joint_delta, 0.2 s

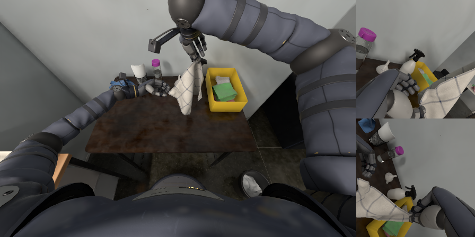R joints 98 19 -78 102 55 -108 43, 549 -67 1045, 12 -50 -86, 95 31 -5, 0, tips 15 43 126, 23 52 126, 4 48 126, -13 47 121, -28 49 109. L joints 43 43 -55 88 131 -34 4, 560 63 869, -27 -93 -25, -96 28 0, 34, tips 15 -22 124, 21 -71 125, 4 -71 126, -13 -72 122, -28 -74 109. Torso joints 603. Base. Head 0 57. Camera 120 1 1300, 54 0 -84, 0 -100 0

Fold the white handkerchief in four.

R500499500499500500500500t501519494i497489496m500495498r500500500l500500500 L500500500500500500500501t500500500i500500500m500500500r500500500l501500499
